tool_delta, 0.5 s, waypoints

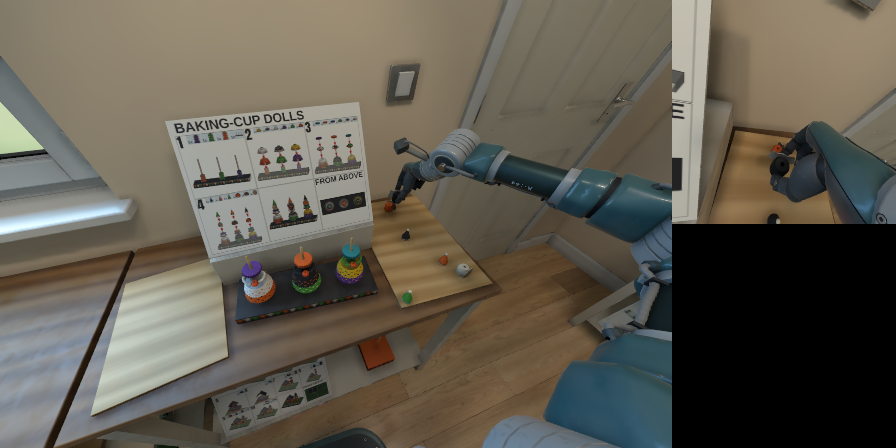R 181 387 534, -27 96 3, 11 0 99, 13, tips 15 27 125, 15 68 126, 7 44 67, -10 42 59, -22 41 54. Base. Head -14 43. Camera 1282, 0 69 73, 100 0 0

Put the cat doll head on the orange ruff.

R484430468484500559487t500506499i501494499m500500501r500499501l500500500 B500500500
